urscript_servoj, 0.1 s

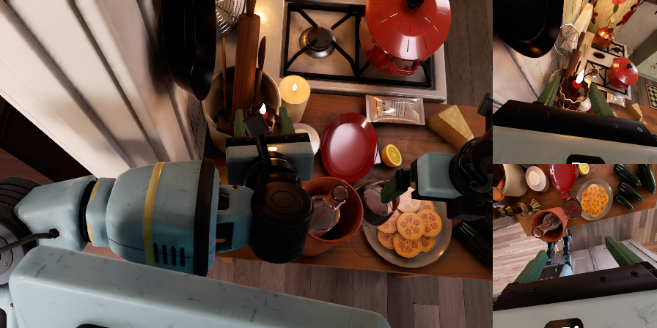R joints 157 49 -102 92 -55 115 -133, 393 -303 1341, 0 0 -100, 0 -100 0, 110. L joints 146 0 -93 90 -108 95 96, 498 -59 1331, 84 13 -53, 15 -99 0, 54. Torso joints 481. Camera 237 -47 1923, 30 1 -95, 8 -100 2
servoj([2.7377, 0.8574, -1.7823, 1.6012, -0.9590, 2.0085, -2.3208]) # right
rq_move(0) # right
servoj([2.5497, -0.0050, -1.6244, 1.5647, -1.8792, 1.6504, 1.6695]) # left
rq_move(129) # left
set_torso([0.481])

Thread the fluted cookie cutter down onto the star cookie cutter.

servoj([2.7381, 0.8583, -1.7822, 1.6022, -0.9588, 2.0088, -2.3205]) # right
servoj([2.5247, -0.0025, -1.6421, 1.6085, -1.8987, 1.6469, 1.7161]) # left
rq_move(142) # left
